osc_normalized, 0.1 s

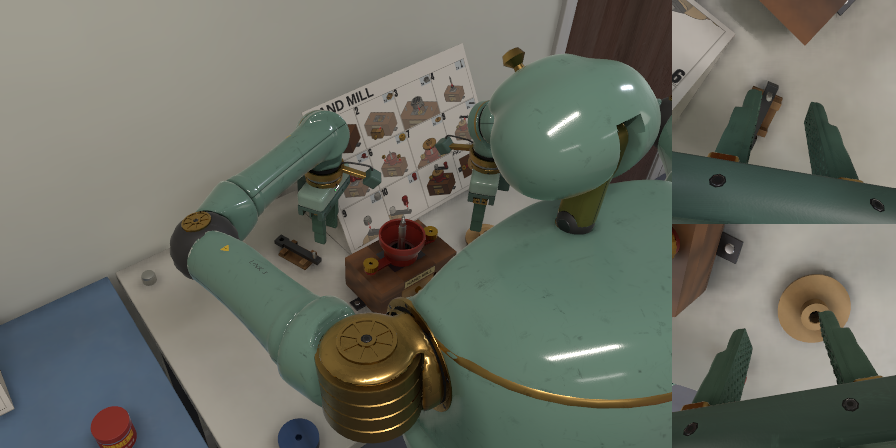R 453 -207 899, 1 1 -100, 73 -68 0, 55. L 529 79 924, 0 0 -100, -61 79 0, 36. Base. Camera -238 424 1731, 66 -31 -69, -45 -89 -2

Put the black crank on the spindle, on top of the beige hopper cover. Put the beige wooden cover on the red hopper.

[-0.005, -0.076, -0.057, 0.002, 0.001, -0.017, -0.06, 0.103, 0.050, -0.075, -0.001, -0.001, -0.068, 0.29, 0.000, 0.000, 0.000]
